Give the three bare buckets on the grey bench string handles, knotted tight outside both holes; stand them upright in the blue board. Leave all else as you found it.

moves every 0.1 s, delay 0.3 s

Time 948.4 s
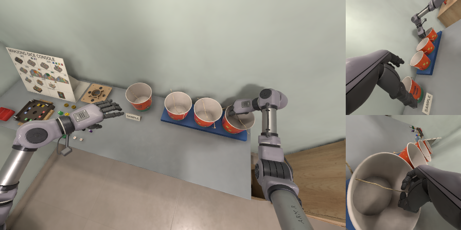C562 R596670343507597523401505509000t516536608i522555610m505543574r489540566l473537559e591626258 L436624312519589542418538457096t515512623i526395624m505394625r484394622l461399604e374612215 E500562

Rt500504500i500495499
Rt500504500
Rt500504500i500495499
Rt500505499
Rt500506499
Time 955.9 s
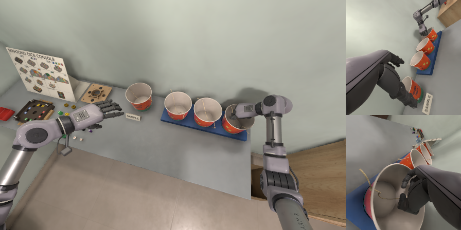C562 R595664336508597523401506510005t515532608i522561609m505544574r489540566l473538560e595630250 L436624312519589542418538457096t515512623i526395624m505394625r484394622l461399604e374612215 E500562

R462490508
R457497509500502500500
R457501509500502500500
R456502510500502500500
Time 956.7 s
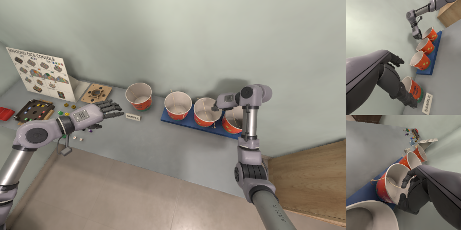C562 R564656343509597522401506514005t515532608i522561609m505544574r489540566l473538560e571633258 L435624312519589542418538457096t515512623i526395624m505394625r484394622l461399604e374612215 E500562

R487530503
R495527501
R500520500
R501514499
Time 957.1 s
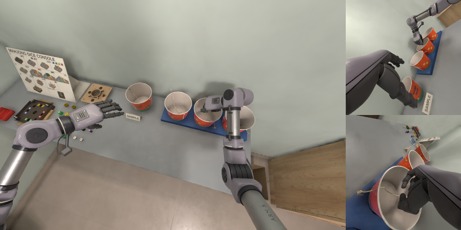C562 R555667345509597522401506514005t515532608i522561609m505544574r489540566l473538560e562635257 L436624312519589542418538457096t515512623i526395624m505394625r484394622l461399604e374612215 E500562

R501507500
hold
hold
hold
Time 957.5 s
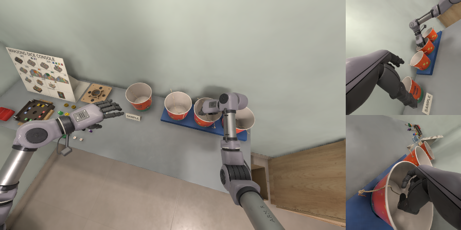C562 R554673345509597522401506514005t515532608i522561609m505544574r489540566l473538560e562636256 L436624312519589542418538457096t515512623i526395624m505394625r484394622l461399604e374612215 E500562

R500500500
R500501500
R500503500
R500505501
R500508501
R501510501
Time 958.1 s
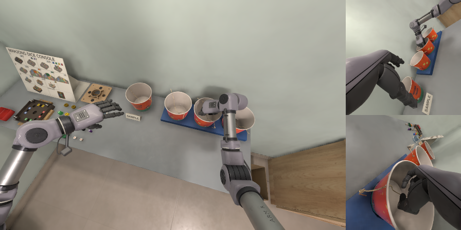C562 R555674345509597522401506514005t515532608i522561609m505544574r489540566l473538560e562636256 L436624312519589542418538457096t515512623i526395624m505394625r484394622l461399604e374612215 E500562

R501510500
R501508501501501500500
hold
R500501500500500500500
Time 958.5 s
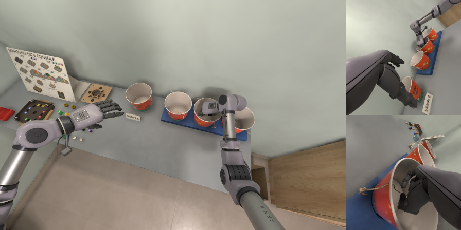C562 R555678345509597522401506514005t515532608i522561609m505544574r489540566l473538560e562636256 L436624312519589542418538457096t515512623i526395624m505394625r484394622l461399604e374612215 E500562

hold
hold
Rt500503500i500497500
Rt500505500i500495500
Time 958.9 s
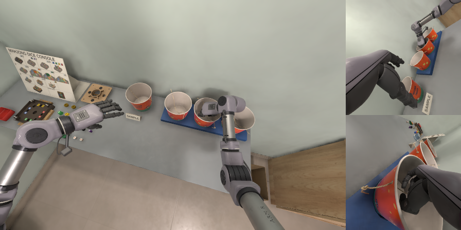C562 R555679345509597523401506514005t515532608i522561609m505544574r489540566l473538560e562636256 L436624312519589542418538457096t515512623i526395624m505394625r484394622l461399604e374612215 E500562

hold
Rt500503500i500495500
Rt500503500i500495500
Ri500495500
Rt500503500i500496500
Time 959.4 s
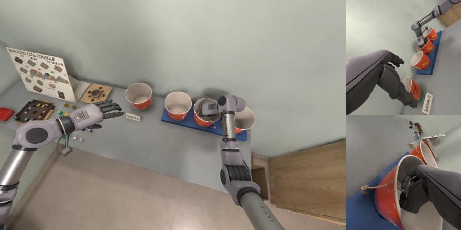C562 R555679345509597523401506514000t516536608i522556609m505544574r489540566l473538560e562636256 L436624312519589542418538457096t515512623i526395624m505394625r484394622l461399604e374612215 E500562

Rt500504500i500495499
Ri500495499
Rt500505499
Rt500505499
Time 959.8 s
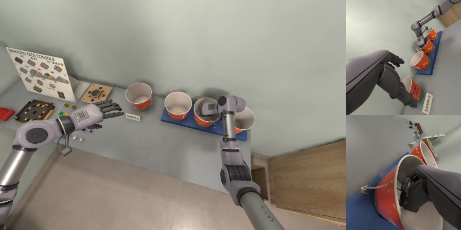C562 R555679345509597523401506514000t515538609i521551610m505544574r489540566l473538560e562636256 L436624312519589542418538457096t515512623i526395624m505394625r484394622l461399604e374612215 E500562

Rt500506499i500497498
Rt501502499
Rt501504497i500494496m500500498r500500498l500500498
Rt501506496i499493495m500500497r500500497
Rm500500497l500500497
Rm500500497r500500497
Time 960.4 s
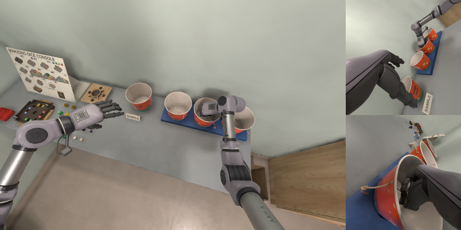C562 R555679345509597523401506514000t515541609i521550610m505544574r489540566l473538560e562636256 L436624312519589542418538457096t515512623i526395624m505394625r484394622l461399604e374612215 E500562

Rm500500497r500500497l500500498
Rm500500497l500500498
Rm500500497r500500497l500500498
Rm500500497l500500498
Rm500500497r500501497l500501498
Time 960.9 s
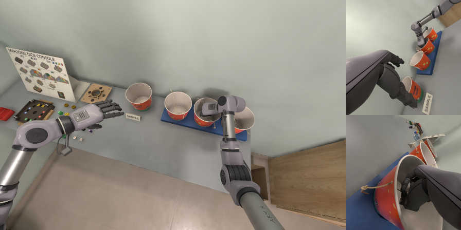C562 R555679345509597523401506514000t514541608i521549609m505544569r489540561l473538556e562636256 L436624312519589542418538457096t515512623i526395624m505394625r484394622l461399604e374612215 E500562

Rm500500497r500501497l500501498
R500501500m500500497l500501498
R499502501500499500500r500501498l500501498
R499504503501498500500m500501498
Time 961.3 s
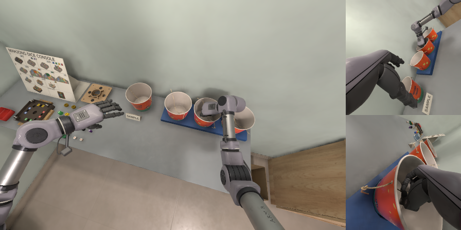C562 R555679345509597523401506514000t514541608i521549609m505544566r488541559l473538554e562636256 L436624312519589542418538457096t515512623i526395624m505394625r484394622l461399604e374612215 E500562

R499505505501497500500r500502499l500501499
R499507506501496499500
R499508506501496499500
R498508506502496500500
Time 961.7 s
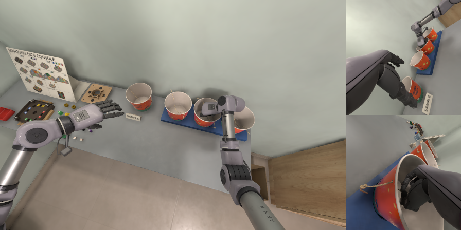C562 R555680346509597523401506513000t514541608i521549609m505544563r488542556l472539552e562636256 L436624312519589542418538457096t515512623i526395624m505394625r484394622l461399604e374612215 E500562

R498508507502496500500
R499508506501496499500
R499507506501496499500
R499506505502496499500
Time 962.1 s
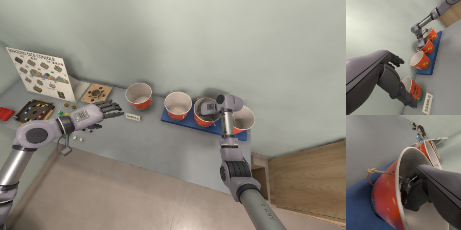C562 R554684349507596526400506507000t514541608i521549609m505545562r488543555l472540551e562633260 L436624312519589542418538457096t515512623i526395624m505394625r484394622l461399604e374612215 E500562

R499505504
hold
R500501501500499500500
hold
